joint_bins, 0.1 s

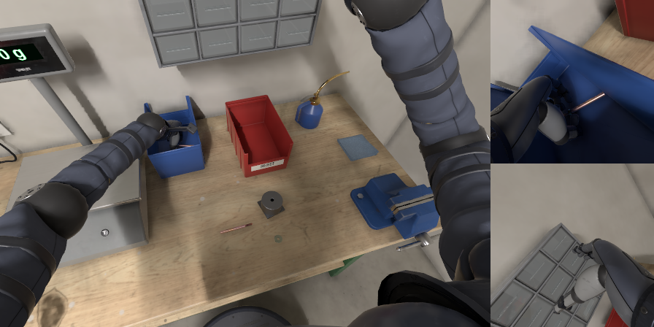R joints 58 43 -24 128 12 -91 126, 584 -260 550, 90 41 -13, 42 -91 5, 96, tips 15 -12 123, 21 106 124, 4 106 125, -13 107 122, -28 104 102. L joints 63 3 -77 33 52 -38 22, 725 44 6, 0 0 -100, -96 28 0, 13, tips 18 -27 107, 18 -67 108, 6 -44 73, -10 -39 63, -22 -39 58. Torso joints 742. Camera 122 -21 646, 58 -17 -80, -28 -96 0

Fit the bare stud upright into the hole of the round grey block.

128 128 128 128 128 128 128 255 128 128 128 128 128 128 128 128 128 128 128 128 128 128 128 130 132 129 138 126 121 133 36 128 128 128 128 128 128 128 128 129 128 127 129 128 128 128 128
